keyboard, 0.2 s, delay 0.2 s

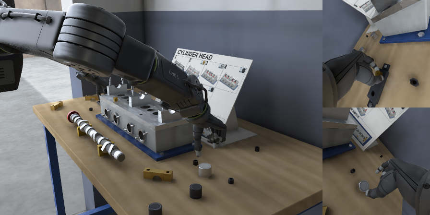R 110 367 797, 0 100 0, 75 0 66, 36, tips 13 6 105, 13 73 105, 5 37 62, -8 34 56, -18 33 50. L -270 414 1452, 0 100 0, -100 0 5, 7, tips 13 -25 104, 13 -52 105, 5 -37 62, -9 -33 55, -18 -32 50. Base. Camera 442, -1 30 95, 100 3 0

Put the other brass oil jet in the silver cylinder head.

L> r19 s2 x7 thumb 1 -12 -4 index 2 10 -5 middle 0 0 -2
